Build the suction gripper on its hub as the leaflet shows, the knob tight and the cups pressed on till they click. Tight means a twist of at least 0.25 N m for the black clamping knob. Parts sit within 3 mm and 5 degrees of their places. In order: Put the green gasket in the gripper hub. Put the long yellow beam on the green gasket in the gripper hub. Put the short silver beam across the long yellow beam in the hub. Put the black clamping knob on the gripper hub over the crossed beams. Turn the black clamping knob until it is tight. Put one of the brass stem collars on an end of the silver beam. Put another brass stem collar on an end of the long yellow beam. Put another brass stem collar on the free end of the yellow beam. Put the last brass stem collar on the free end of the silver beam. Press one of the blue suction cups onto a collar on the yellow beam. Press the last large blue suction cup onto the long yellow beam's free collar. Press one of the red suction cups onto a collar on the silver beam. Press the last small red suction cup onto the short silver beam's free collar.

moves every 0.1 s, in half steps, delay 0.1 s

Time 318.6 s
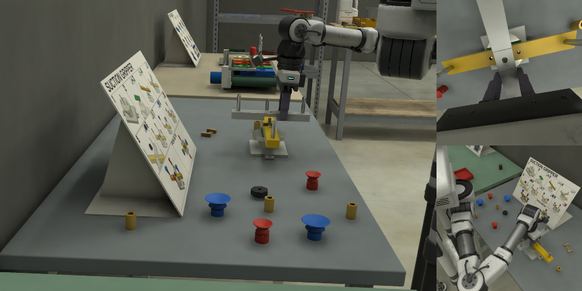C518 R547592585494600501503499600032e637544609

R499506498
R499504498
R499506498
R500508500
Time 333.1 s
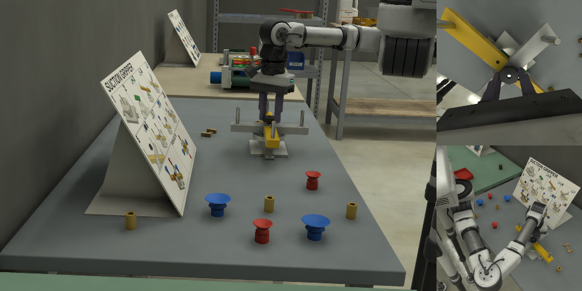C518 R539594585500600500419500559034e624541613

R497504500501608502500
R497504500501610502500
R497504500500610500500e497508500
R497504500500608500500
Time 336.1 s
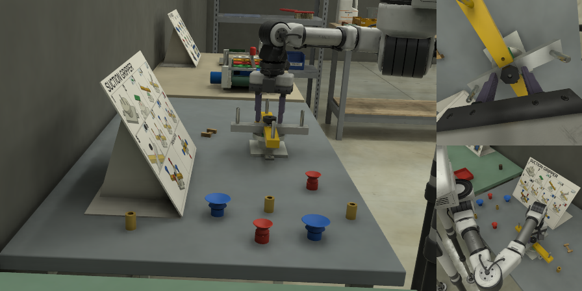C518 R538595584500600500598500482049e624541613

R500500500500386500500
R500500500500386500500
R500502500500386500500
R500500500500386500500e500504500
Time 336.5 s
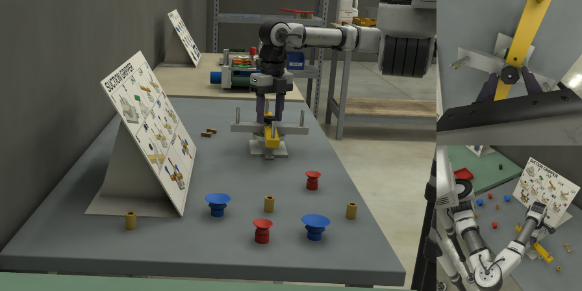C518 R538595584501600500586499552049e624541613

R500500500500386500500
R500500500500386500500
R501500502500386500500
R501500502500386500500e502504499
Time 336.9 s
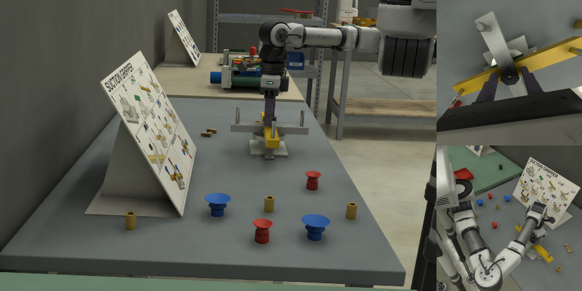C518 R538595585500600501509499600049e624541613

R500500500500386500500
R500500500500386500500
R500500500500386500500
R500500500500386500500e500504500
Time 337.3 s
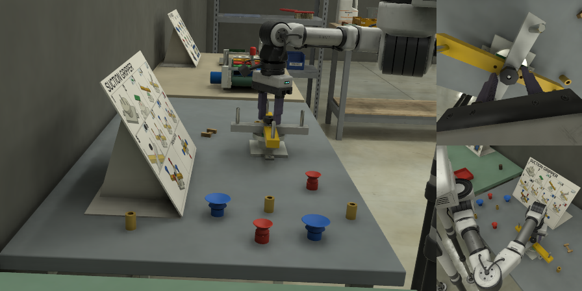C518 R539595585500600501433499574049e624541613

R500500500500386500500
R500500500500386500500
R500498500500388500500
R502502499500386500500
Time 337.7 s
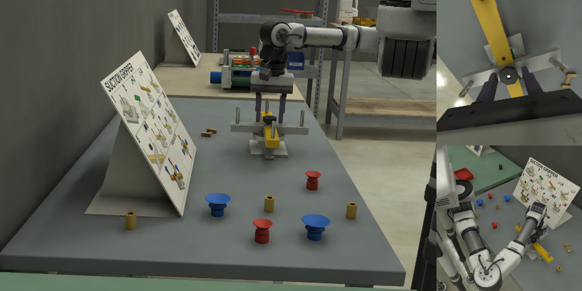C518 R538595585499600501400499501049e624541613

R499502498500386500500e497504500
R499500498500386500500
R497498500500386500500
R500500500502386499500
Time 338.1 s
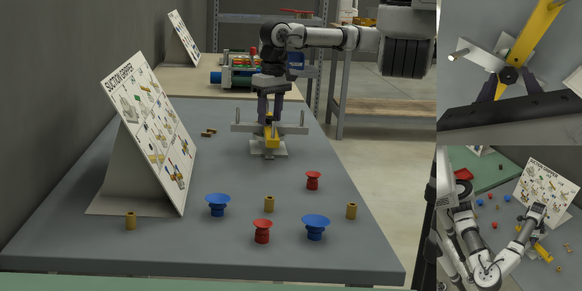C518 R538595585499600500432499427049e624541613

R500500500502394499500e501504502
R500500500500432500500
hold
R500500500500496500500
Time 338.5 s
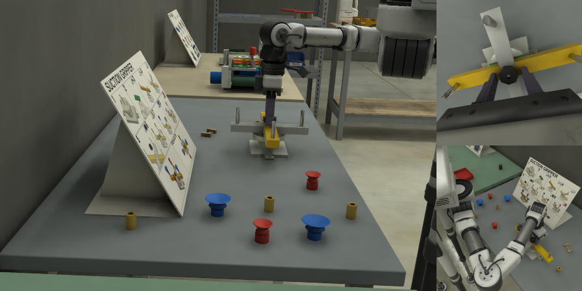C518 R538595585499600500495500400049e624541613

R500500500500500500460
R500500500500500500460
R500500500500500500460
hold
R500500500500500500460
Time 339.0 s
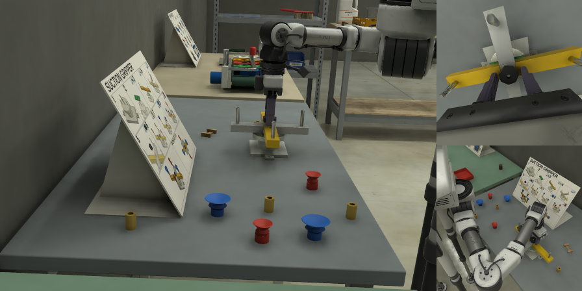C518 R538595585499600500497500400040e624541613

R502500499
R502500499500508500500
R502500499500546500500
R502500499500588500500
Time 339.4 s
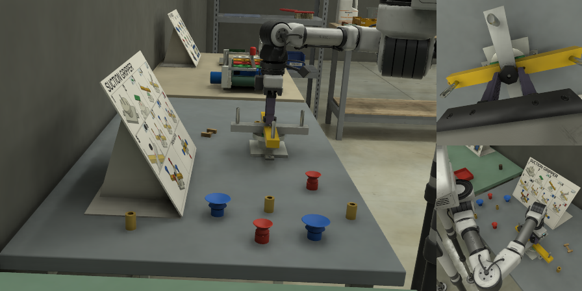C518 R538595585499600500495500400036e624541613

R502500499499610498500
R502500499499616498500e497506500
R500500497500616500500
R500500497500616500500
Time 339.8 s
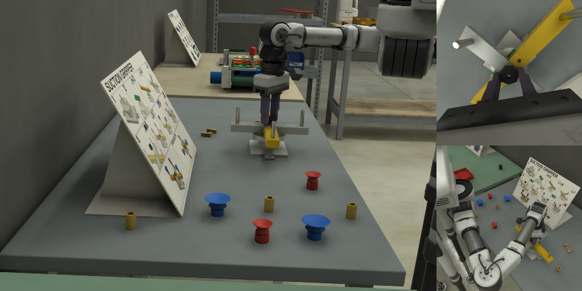C518 R538595585499600500439500421036e624541613

R500500497498616501500
R500500497498614501500
R500500497498614501500
R498500497498616501500
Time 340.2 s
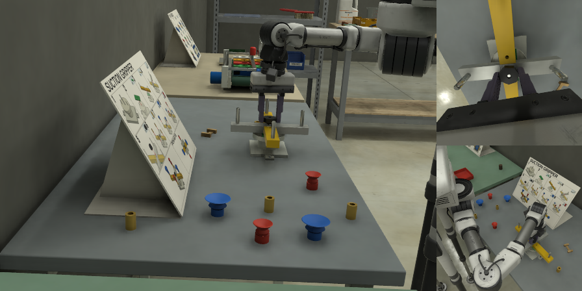C518 R539595585500600501400500502036e624541613

R498500497498616501500
R498500497498616501500
R496500498498616501500e497506500
R496500498498616501500
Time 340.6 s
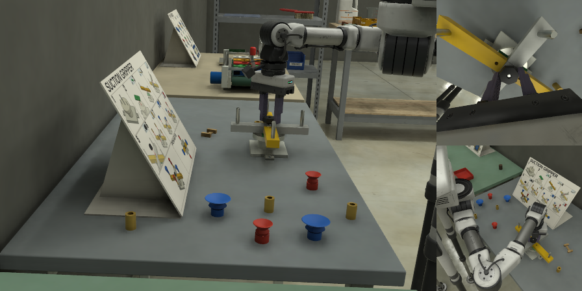C518 R539595585500600501426500568036e625541613

R496500498500614503500
R496500498501614502500
R496500498500616500500e496508501
R494500499500616500500
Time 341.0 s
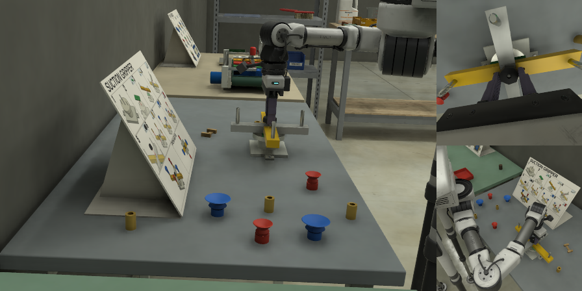C518 R539595585501600500510499600036e624541613

R494500499501616502500
R496500501501616502500
R496500501501616502500
R496500501501616502500
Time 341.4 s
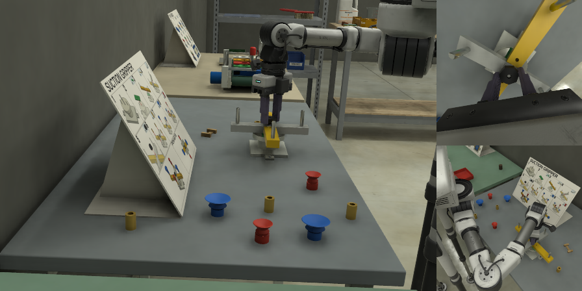C518 R539595584501600500580499560036e624542613

R496500501501616502500
R496502501500616500500e498508501
R497502502500616500500
R498500501501608502500
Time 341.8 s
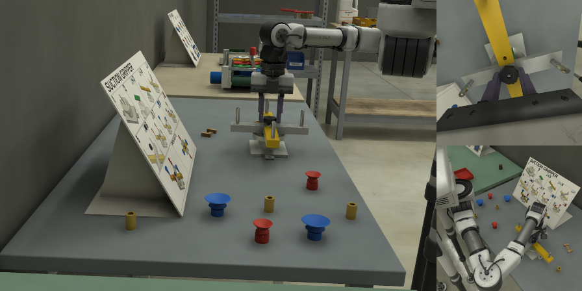C518 R539595584501600499598499481036e624542613

R498500501500570500500
hold
hold
hold
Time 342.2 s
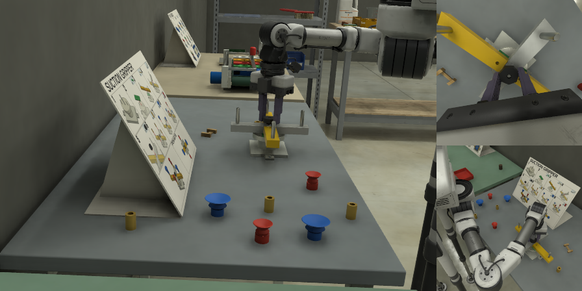C518 R538595584500600499576500435036e624542613

R498500501500500500515
R498500501500500500513
hold
hold
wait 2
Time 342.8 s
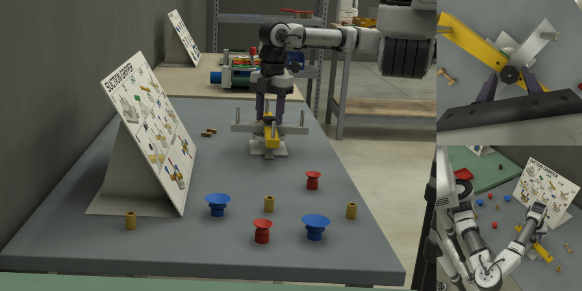C518 R538595585500600499576499435049e624542613

R502500499500476500500
R502500499500432500500
R500500500500400500500e500506500
R500500500500388500500
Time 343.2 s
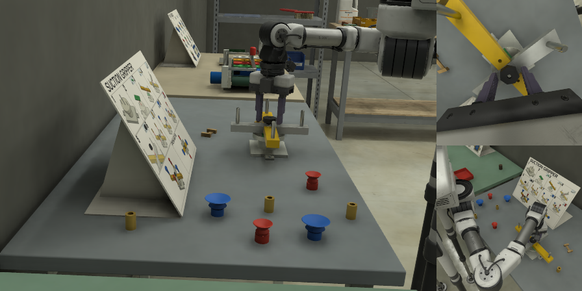C518 R538595584500600499593499462049e624542613

R500500500501386502500
R500500500501386502500
R501500502500386500500
R501500502500386500500e499504498
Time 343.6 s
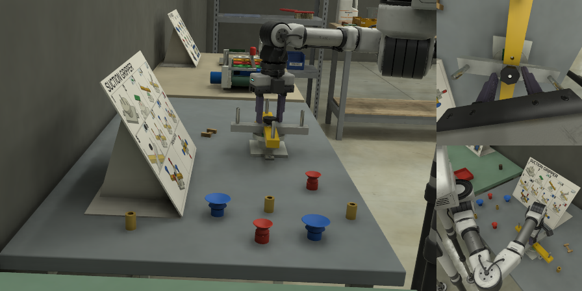C518 R538595584500600500594500533049e624542613

R500500500500386500500
R500500500500386500500
R500502500500386500500
R500502500500386500500
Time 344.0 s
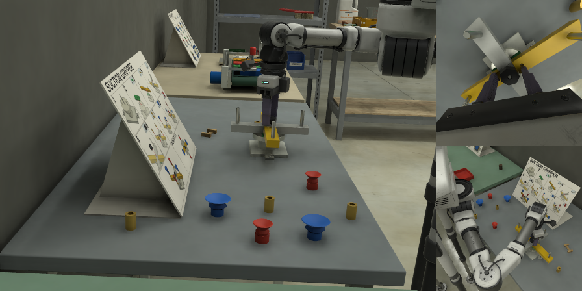C518 R538595585500600500530500595049e624542613

R500500500500386500500e497502500
R500500500500386500500
R500500500500386500500
R501500502500386500500
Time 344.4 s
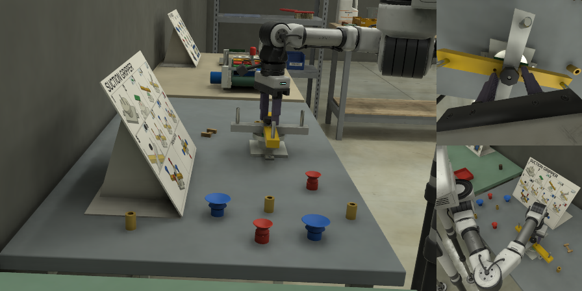C518 R538595585500600500450500586049e624541613

R500500500500386500500e500502500
R500500500500386500500
R500500500500386500500
R498500501500386500500
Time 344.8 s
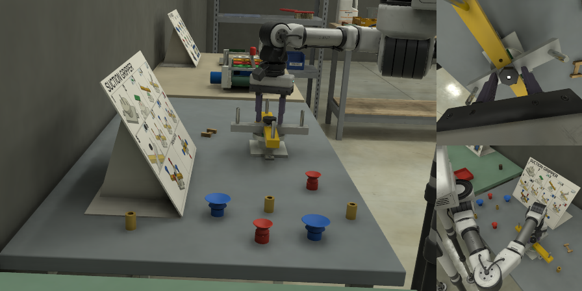C518 R539595585500600500402500521049e624541613

R500500500500386500500e503504500
R500500500500386500500
R500500500500386500500
R500500500500386500500
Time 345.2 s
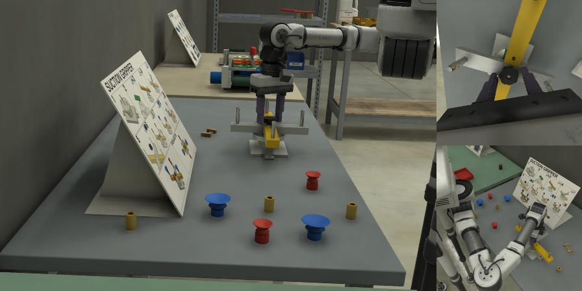C518 R539595585499600500413499451049e624541613

R500500500500386500500e503502500
R500500500500386500500
R499500498500412500500
R499500498500456500500
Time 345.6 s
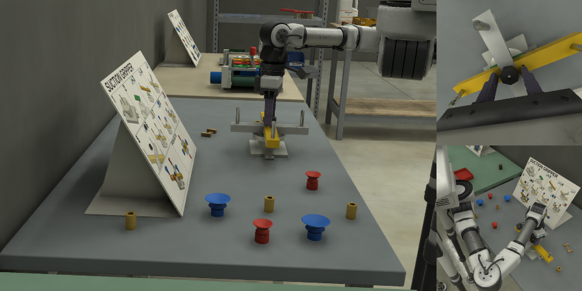C518 R538595585499600500477499403049e625541613

R500500500
hold
R500500500500500500460
R500500500500500500460
R500500500500500500460
